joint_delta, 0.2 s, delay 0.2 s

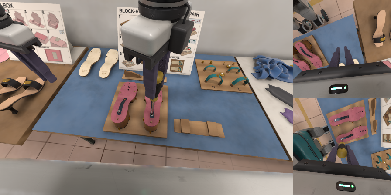R joints 112 15 -81 106 -66 98 34, 331 -8 238, 0 0 -100, 87 -50 0, 33. L joints 117 69 -102 107 103 -100 23, 410 360 180, 0 0 -100, 26 97 0, 19. Torso joints 355. Head 3 55. Camera 142 3 463, 57 3 -82, 5 -100 0

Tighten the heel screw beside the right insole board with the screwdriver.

R498501499503498498501468
